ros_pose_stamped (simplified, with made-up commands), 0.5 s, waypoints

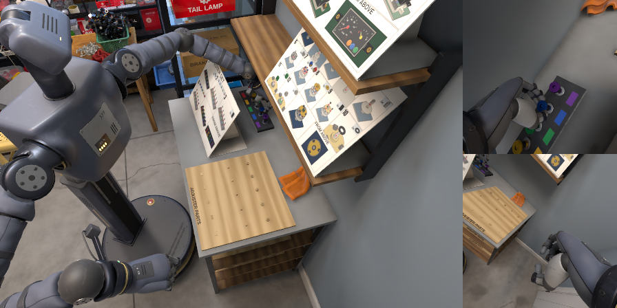R 441 -300 352, 0 0 -100, 76 65 0, 11, tips 17 28 107, 17 66 108, 6 43 74, -10 40 66, -21 39 60. L 484 604 68, -14 -2 -99, -97 -18 14, 19, tips 15 -30 123, 24 -64 125, 6 -64 125, -9 -40 58, -21 -40 53. Base. Camera 661 -401 1082, -19 55 -81, 95 31 -1
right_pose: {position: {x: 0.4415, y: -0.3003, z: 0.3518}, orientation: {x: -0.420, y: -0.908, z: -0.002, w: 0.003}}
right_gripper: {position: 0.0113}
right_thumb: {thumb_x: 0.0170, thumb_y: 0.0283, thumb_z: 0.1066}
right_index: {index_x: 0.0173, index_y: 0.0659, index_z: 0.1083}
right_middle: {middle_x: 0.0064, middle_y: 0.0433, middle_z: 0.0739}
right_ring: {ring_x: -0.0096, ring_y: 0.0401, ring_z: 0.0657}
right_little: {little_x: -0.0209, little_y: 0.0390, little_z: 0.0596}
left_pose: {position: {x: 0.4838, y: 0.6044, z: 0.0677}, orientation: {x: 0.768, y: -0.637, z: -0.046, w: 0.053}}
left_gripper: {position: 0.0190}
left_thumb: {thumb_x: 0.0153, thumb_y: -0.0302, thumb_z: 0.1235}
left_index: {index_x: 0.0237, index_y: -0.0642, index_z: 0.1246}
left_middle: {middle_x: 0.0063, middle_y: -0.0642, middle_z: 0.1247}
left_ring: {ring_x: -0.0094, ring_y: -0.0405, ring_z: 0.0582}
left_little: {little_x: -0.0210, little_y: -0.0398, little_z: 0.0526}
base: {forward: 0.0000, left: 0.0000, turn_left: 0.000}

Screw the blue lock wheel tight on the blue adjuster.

right_pose: {position: {x: 0.4416, y: -0.3004, z: 0.3516}, orientation: {x: -0.420, y: -0.908, z: -0.001, w: 0.003}}
right_gripper: {position: 0.0116}
right_thumb: {thumb_x: 0.0170, thumb_y: 0.0284, thumb_z: 0.1066}
right_index: {index_x: 0.0171, index_y: 0.0658, index_z: 0.1082}
right_middle: {middle_x: 0.0064, middle_y: 0.0434, middle_z: 0.0731}
right_ring: {ring_x: -0.0096, ring_y: 0.0400, ring_z: 0.0657}
right_little: {little_x: -0.0213, little_y: 0.0391, little_z: 0.0589}
left_pose: {position: {x: 0.4839, y: 0.6043, z: 0.0676}, orientation: {x: 0.471, y: -0.879, z: -0.064, w: 0.033}}
left_gripper: {position: 0.0040}
left_thumb: {thumb_x: 0.0151, thumb_y: -0.0420, thumb_z: 0.1205}
left_index: {index_x: 0.0228, index_y: -0.0593, index_z: 0.1237}
left_middle: {middle_x: 0.0062, middle_y: -0.0579, middle_z: 0.1225}
left_ring: {ring_x: -0.0104, ring_y: -0.0420, ring_z: 0.0563}
left_little: {little_x: -0.0209, little_y: -0.0404, little_z: 0.0519}
base: {forward: 0.0000, left: 0.0003, turn_left: 0.000}
